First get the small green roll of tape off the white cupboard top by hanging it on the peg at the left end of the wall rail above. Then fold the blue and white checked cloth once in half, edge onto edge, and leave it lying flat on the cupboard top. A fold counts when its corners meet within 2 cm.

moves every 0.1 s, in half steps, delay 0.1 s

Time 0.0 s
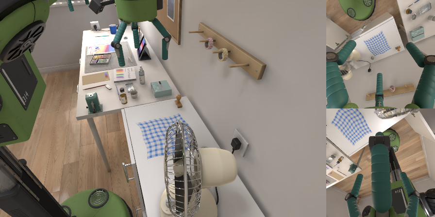C540 R486549360500600500528500404102e461506296 L432539441500600500472500596102e368500463

hold
R500504500 L500504500
R500514500e500516500 L500516500e500516500
R500532500e500532500 L500532500e500532500
R500550500e500548500 L500550500e500548500
R500562500e503556499 L500562500e499556502
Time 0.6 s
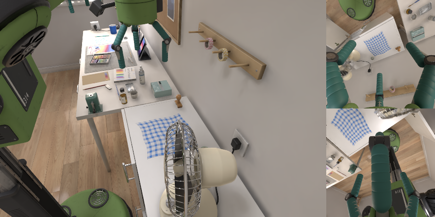C540 R486552360500600500528500404102e461510296 L431542441500600500472500596102e368504464

R500564500e503558499 L502564501e499558504
R500560500e503558499 L500560500e499556502
R500556500e500554500 L500556500e499554502
R500554500e500554500 L500554500e500554500
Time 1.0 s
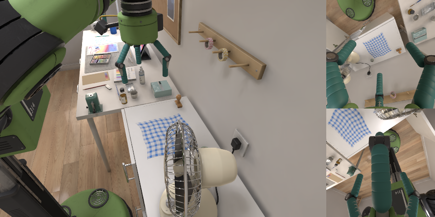C540 R486563360500600500528500404102e461520296 L432553441500600500472500596102e368513464

R500554500e500554500 L500554500e500554500
R500552500e500554500 L500552500e500554500
R500552500e500552500 L500550500e500552500
R500552500e500552500 L500550500e500552500
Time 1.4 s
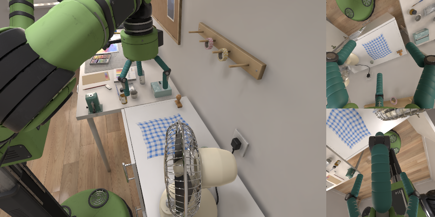C540 R486571360500600500528500404102e461527296 L432561441500600500472500596102e368520464

R500544500e497550501 L500544500e501550498
R500530500e497540503 L500532500e501540496
R500514500
hold
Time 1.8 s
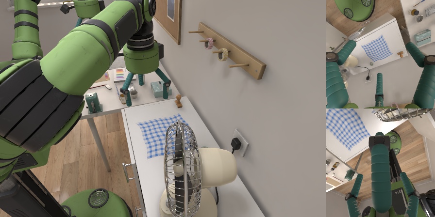C540 R486579360500600500528500404102e461536296 L432569441500600500472500596102e368530464

hold
hold
hold
hold
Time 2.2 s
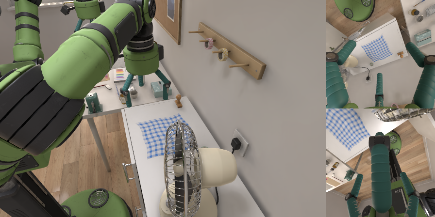C540 R486579360500600500528500404102e461536296 L432569441500600500472500596102e368530464

hold
L503502499496498499500
L505504497490496497500
L511508497482492492500e489516513
L518512497473490487500e483522520
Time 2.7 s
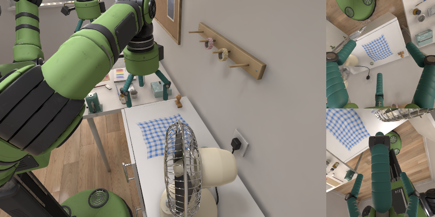C540 R486579360500600500528500404102e461536296 L432569440501600497471503596102e368530464

L524514497463484484500e478530524
L531514495454480481500e475540532
L540512494444476478500e473550538
L550506495437472474500e472562543
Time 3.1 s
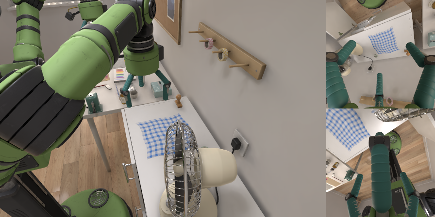C540 R486579360500600500528500404102e461536296 L437572439514595472462531587102e364537469

L559500500427466471500e471572545
L567496507419460470500e470584547
L576490518413454470500e472594548
L585486531406450472500e479602546
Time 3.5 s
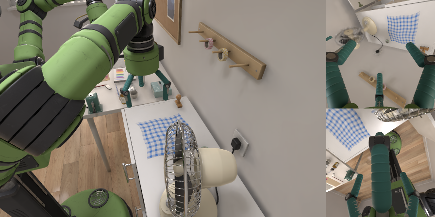C540 R486579360500600500528500404102e461536296 L448571440538570440455571555102e359549477

L592486546400444477500e486614544
L600496563395440481500e494626540
L605510579390438488500e504634535
L612536590387436498500e514640528
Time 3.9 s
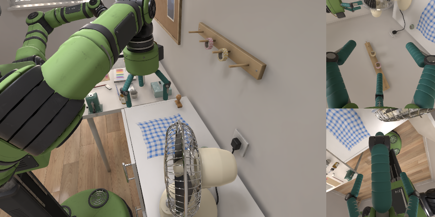C540 R486579360500600500528500404102e461536296 L462570447563529428456590499102e357564483

L615566593386436508500e527644519
L620606586386438521500e539646508
L620644565389442532500e553642498
L620684532393448546500e562634488
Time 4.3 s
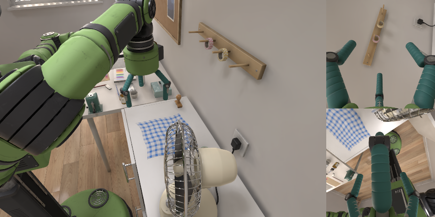C540 R486579360500600500528500404102e461536296 L481581463586492450465563431102e361587486

L614716490400456558500e576626478
L605732445408464565500e586618468
L594722410419470569500e595608459
L588692389431476564500e604592451
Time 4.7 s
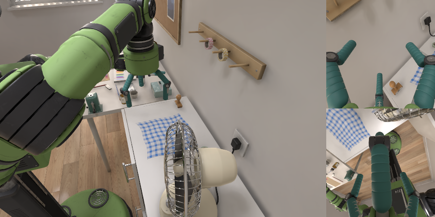C540 R486579360500600500528500404102e461536296 L502621459597504478478496403102e377614482

L586654382446482558500
L585618378456484551500
L583588377467486546500e622538438
L575566371472488543500e623520436
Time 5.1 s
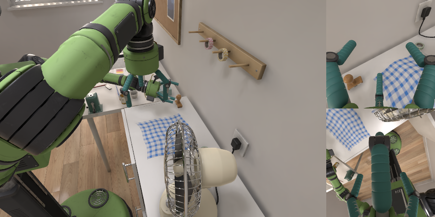C540 R486579360500600500528500404102e461536296 L516644439594529483494463407102e396626472

L565550369479492540500e619504435
L554536370487492536500e610496432
L542526375492494533500e601488432
L531518382497494529500e590482434
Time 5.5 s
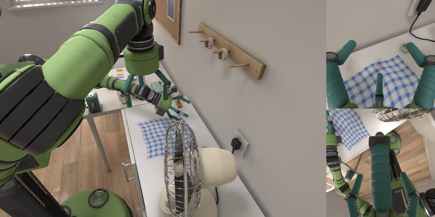C540 R486579360500600500528500404102e461536296 L526652417587547483508454411102e415626460

L523510394500496525500e581478437
L515506406503496522500e569476442
L511500420505496518500e559476447
L505500432506498514500e549478452
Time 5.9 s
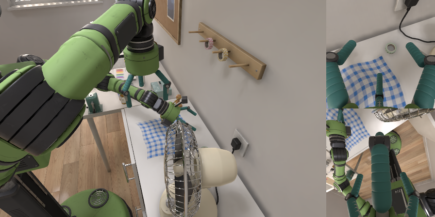C540 R486579360500600500528500404102e461536296 L529653400580559486516457411102e428622450

L502498446507498513500e538480460
L501498458506498508500e529482469
L501496471505498506500
L501498484
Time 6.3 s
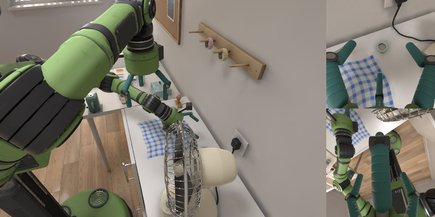C540 R486579360500600500528500404102e461536296 L530653392577563489519461410102e433620445

L501498492
hold
hold
L504502499500500500460
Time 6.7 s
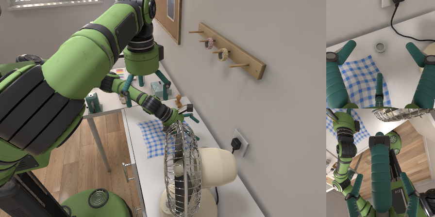C540 R486579360500600500528500404102e461536296 L530653391576564490520462410102e434619443

L520510498500500500460
L539522496500500500462
L562536490
L578546487
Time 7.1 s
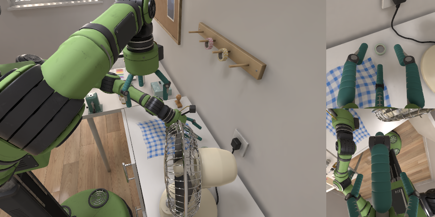C540 R486579360500600500528500404102e461536296 L535656390576564490520462410060e436618439

L580552486
L575552488500500500500
L553550492
L533548496
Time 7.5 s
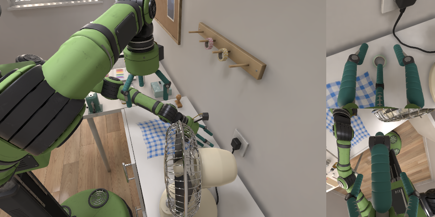C540 R486579360500600500528500404102e461536296 L548664388576564490520462410060e442616424

L515546499
L509540499
L504528499
hold
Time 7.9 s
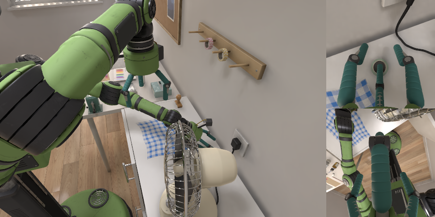C540 R486579360500600500528500404102e461536296 L550671388576564489520462410060e443616416

hold
hold
hold
L487502496498496508500
L473504492497490516500
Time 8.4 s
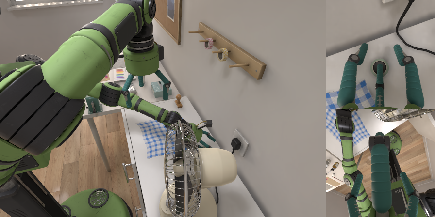C540 R486579360500600500528500404102e461536296 L550672388576564490520462410060e443617416

L454508485494484525500
L440510483492480531500
L435512481492478537500
L435514481491478541500
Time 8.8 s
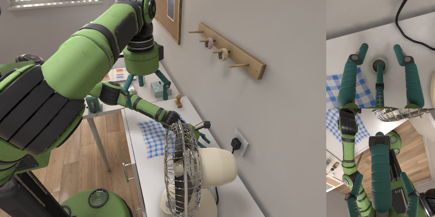C540 R486579360500600500528500404102e461536296 L542673385567574493533462414060e442617418

L438512483492480544500
L441512481492480544500
L441512481494482544500
L441512481494482544500
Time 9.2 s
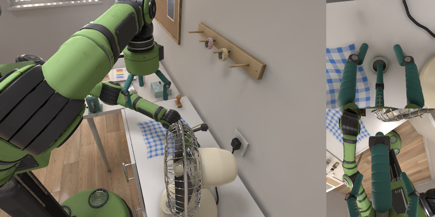C540 R486579360500600500528500404102e461536296 L531675382545589497554470421060e443615415

L440512483494482544500
L440510483492482544500
L446502485494484538500
L454490485495486530500
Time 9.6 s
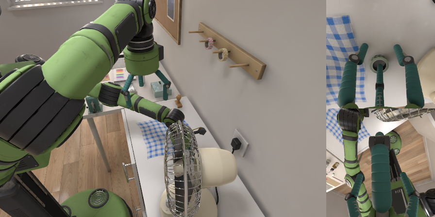C540 R486579360500600500528500404102e461536296 L521677379522598497568483428060e445612409

L457468489498492520500
L459450491499496510500
L454448494
L452460493
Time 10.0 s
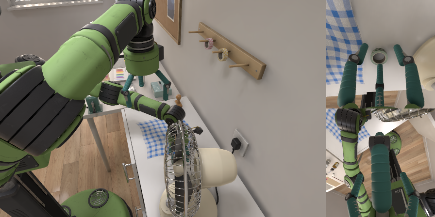C540 R486579360500600500528500404102e461536296 L514670378514599497571488431060e445612413

L463478497
hold
L494498500
hold
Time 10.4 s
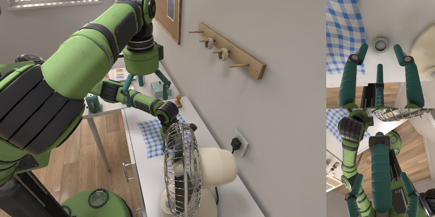C540 R486579360500600500528500404102e461536296 L509667377514599497572488431060e444614418

hold
hold
L501514498500500500508
L501530496
L503544497
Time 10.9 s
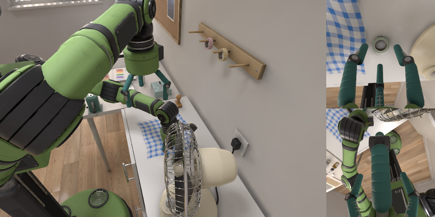C540 R486579360500600500528500404102e461536296 L509668377513599497572488431064e443615418

L505548497
L504544499
L504538499
L503524499
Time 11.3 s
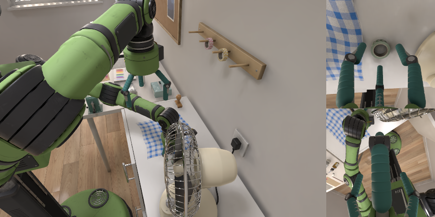C540 R486579360500600500528500404102e461536296 L510676377513599497572488431068e443617415

hold
hold
hold
L500500500500500500466
hold
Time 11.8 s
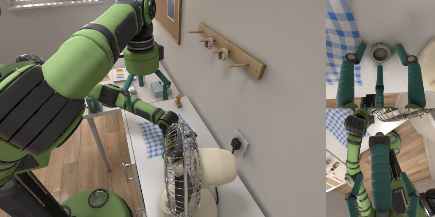C540 R486579360500600500528500404102e461536296 L510678376513599497572488431068e443617414

hold
hold
hold
hold
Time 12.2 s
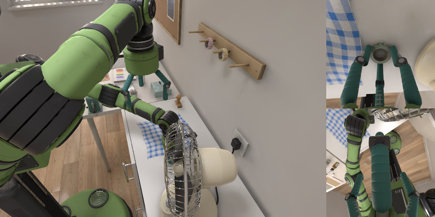C540 R486579360500600500528500404102e461536296 L510678376513599497572488431043e443617414

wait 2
L500500500
L500478500
L500450500
L501412509501500496500
L498390520503500490500
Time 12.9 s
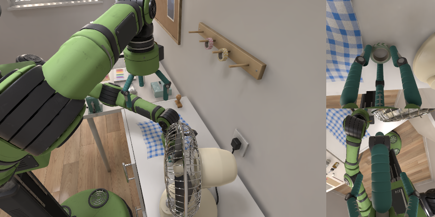C540 R486579360500600500528500404102e461536296 L510672377514599497571488431043e443616416

L494382544506500481500e500474580
L489386568508498473500
L487394588513498466500
L484400598514498462500
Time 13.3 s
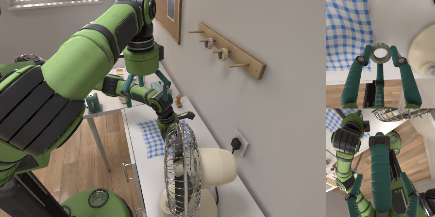C540 R486579360500600500528500404102e461536296 L509652386528596501570481431043e442612431

L484402602515498459500
L484402602515498459500
L484402602516498457500
L484402602515498459500
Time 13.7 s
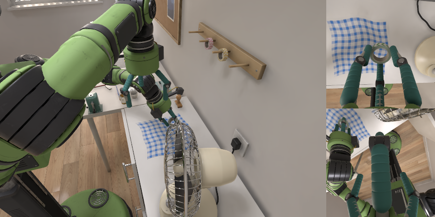C540 R486579360500600500528500404102e461536296 L507638401547588508565471430043e437610445

L486402605516498457500
L486402605515498459500
L484402602516498457500
L484400602515498459500
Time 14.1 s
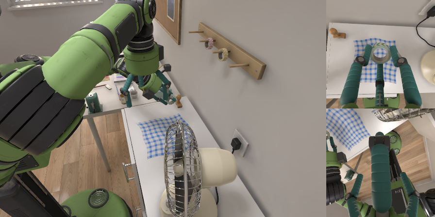C540 R486579360500600500528500404102e461536296 L504619420570570517556461427043e426605464

L483400600516498457500
L482400601516498457500
L485400600516498457500
L487398599516498457500
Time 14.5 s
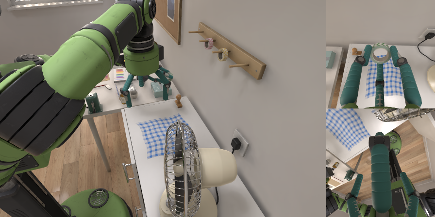C540 R486579360500600500528500404102e461536296 L501602437584549523547455424043e412601475

L493396596516498457500
L498394592516498455500
L514394580516498455500
L530396564513498458500
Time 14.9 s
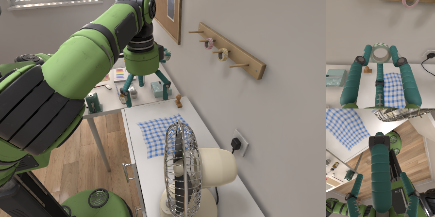C540 R486579360500600500528500404102e461536296 L500585453593523527535452420043e400598482

L539412542512498464500
L538432525508498473500
L526460510
L513480504502500492500
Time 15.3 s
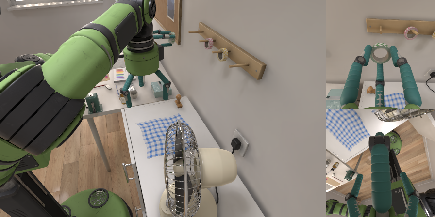C540 R486579360500600500528500404102e461536296 L507572459596506529528451418043e401597481

hold
L500500500501500498500
hold
hold
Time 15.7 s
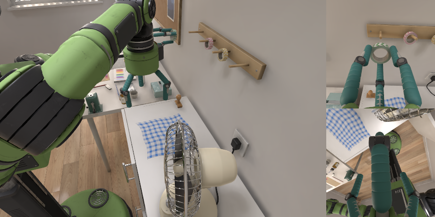C540 R486579360500600500528500404102e461536296 L507571459596504529527451417043e402597481

hold
hold
L517498505
L536496512
L558494516
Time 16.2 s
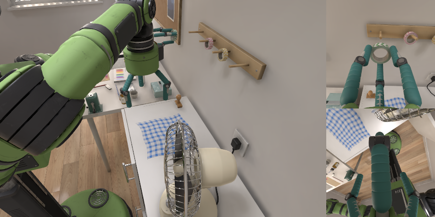C540 R486579360500600500528500404102e461536296 L509571459596504529527451417043e403597481

L567494519
L565496519
L560498517
L556502516
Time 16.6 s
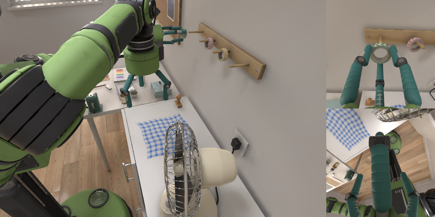C540 R486579360500600500528500404102e461536296 L519571462596505529527451417043e409597478

L552504514
L550508516
L544512512
L536514512
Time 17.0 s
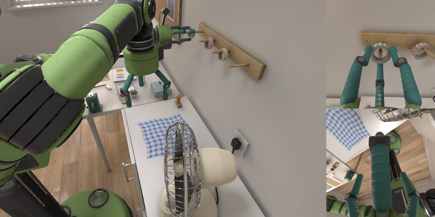C540 R486579360500600500528500404102e461536296 L529572465596504529527451417043e415597474

L529516509
L517512505
hold
hold
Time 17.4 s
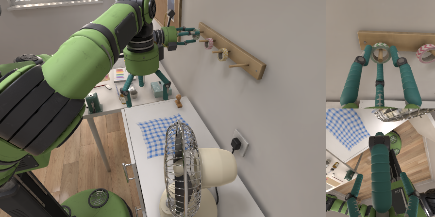C540 R486579360500600500528500404102e461536296 L533574466596504529527451417043e417598473

hold
hold
L500500500500500500519
hold
hold
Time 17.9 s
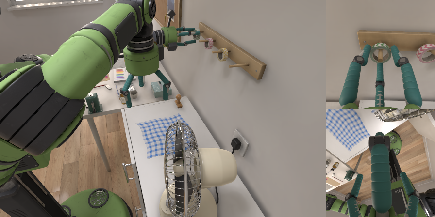C540 R486579360500600500528500404102e461536296 L533574466596504529527451417056e417598473

hold
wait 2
R503512503500504500460 L477498493
R508526509499508497460 L450496486
R512544514497514497460 L419494478
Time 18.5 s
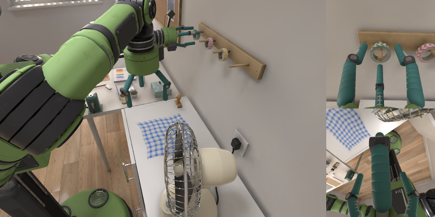C540 R486580360500600500527500404094e461536296 L531574466596504529527451417062e417598473

R514556517495518496462 L402498473497498503500
R516566522495524496500 L402520471492496512500
R520576523495526494500e514514528 L416550473486492523500
R524580524495528494500e514514530 L442578479481490532500
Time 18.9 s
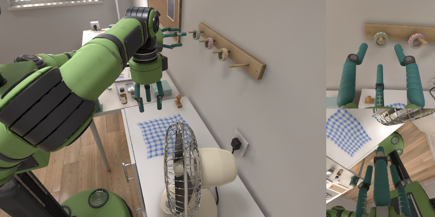C540 R489591364502600497514497401047e464539300 L514576461595510530531449420062e407599479

R526582525495528494500 L461592485476488536500
R524582524495528494500 L472600489475486540500
R523582526495528494500 L476602488474486542500
R522582524496528492500 L476602488474486542500
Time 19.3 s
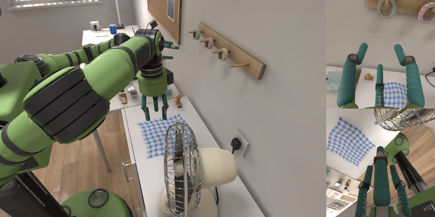C540 R493605368505600493498493400047e467542306 L508592458588534534548448430062e407600478

R522580524496528492500 L476600488475486540500
R522580524496528492500e515526547 L476600488475486540500
R523580526495528494500e513528550 L476598490475488540500
R523582526495528494500 L476598490475488540500
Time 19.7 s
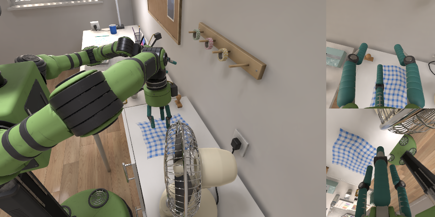C540 R497619372507599489481491402047e470547314 L504608456574558533565451442062e410602476

R523582526495528494500 L474598490475486540500
R521582526495528494500 L475600488475486540500
R522580524495528494500 L475598486475486540500
R522580524495528494500 L475598486475486540500
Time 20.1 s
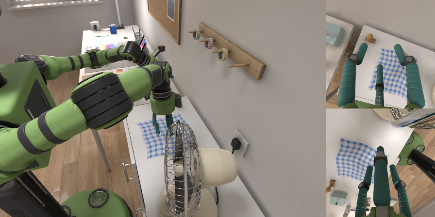C540 R501633376508599485464489407047e472554323 L500625455556578528579460454062e413605474

R522580524495528494500 L475596488475488540500
R523582526496526492500 L475596488475488540500
R521582526496526492500e508570549 L475596488475486538500
R521582526494526494500 L473596485475486538500
